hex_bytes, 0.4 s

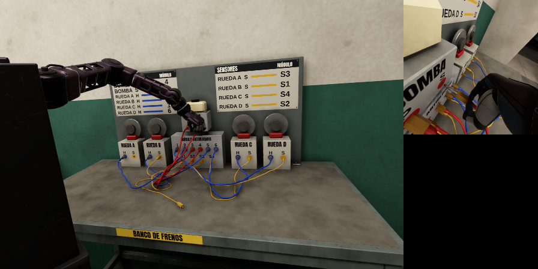R -36 227 1018, -4 95 31, 95 13 -27, 0, tips 14 30 91, 16 45 92, 5 38 53, -8 36 47, -18 35 43. Base. Camera 423, -2 22 97, 100 7 0

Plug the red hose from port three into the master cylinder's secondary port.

8227F180B800800800FFF800800800800800800800800800800800800800800800800800800
